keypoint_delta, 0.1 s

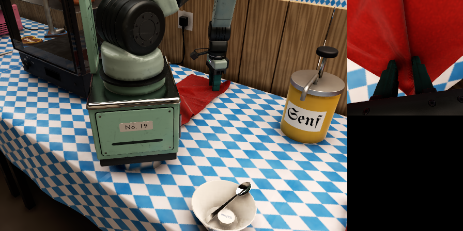R 165 559 1061, 0 100 0, -23 0 97, 28. Camera 573, 0 55 83, 100 0 0

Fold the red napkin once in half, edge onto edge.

R501485500498501506502500497
